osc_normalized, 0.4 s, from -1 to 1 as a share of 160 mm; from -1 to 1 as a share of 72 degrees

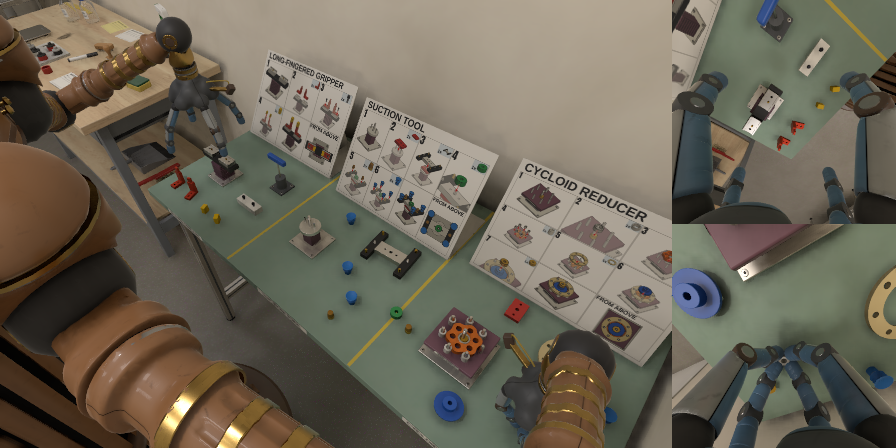R 594 -597 35, 0 0 -100, 49 -87 0, 10, tips 0 -14 179, 15 0 179, 0 16 180, -16 0 179. L 450 445 214, 0 0 -100, 0 -100 0, 195, tips 0 110 179, 110 0 179, 0 -110 179, -110 0 179. Base. Camera 184 -621 900, 37 57 -73, 81 -59 -6

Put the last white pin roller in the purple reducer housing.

[0.017, 0.074, 0.343, -0.001, -0.001, 0.148, 1.00, 0.000, 0.007, -0.003, 0.000, 0.000, 0.000, 0.000, -0.008, -0.005, 0.000, 0.000, 0.000, 0.000, -0.002, 0.001, 0.000, 0.000, 0.000, -1.00, 0.000, 0.000, 0.000, 0.000, 0.000, 0.000, 0.000, 0.000, 0.000, 0.000, 0.000, 0.000, 0.000, 0.000, 0.000]
